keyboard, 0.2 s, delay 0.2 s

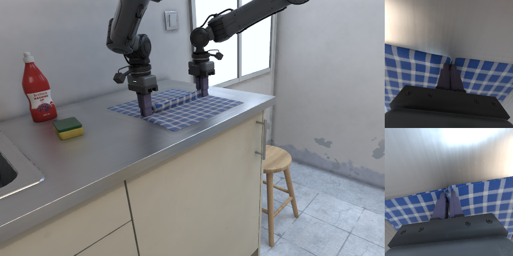R 22 278 1033, 0 100 0, 70 0 -71, 12. L -170 279 842, 0 100 0, -71 0 71, 6. Base. Camera 1203, -2 38 93, 100 7 0

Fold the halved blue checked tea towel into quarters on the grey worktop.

R> d4 r30 s3 x6 L> d4 r30 s4 x1
